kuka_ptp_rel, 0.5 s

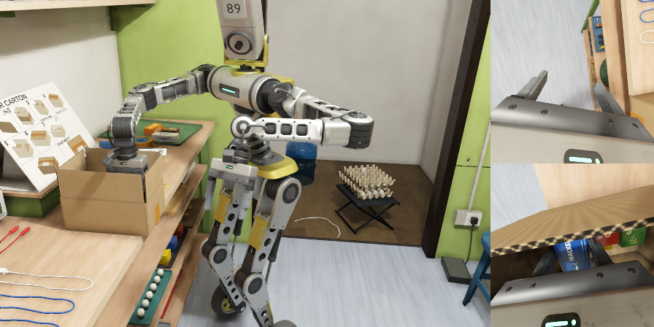R joints 83 -2 -88 57 83 -88 12, 513 42 112, 0 0 -100, 73 -69 0, 58. L joints 43 86 -42 124 67 -80 63, 407 398 179, 38 17 -91, 42 -91 1, 90. Torso joints 438. Base. Camera 917 1138 675, -57 -73 -38, -79 61 1

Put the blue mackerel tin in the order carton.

R: PTP_REL {A1 -3.48, A2 -0.98, A3 -2.63, A4 -2.57, A5 -1.36, A6 4.21, A7 -1.05}
R: GRIP(52.1)
L: PTP_REL {A1 0.07, A2 -0.01, A3 0.07, A4 0.02, A5 0.07, A6 -0.12, A7 -0.02}
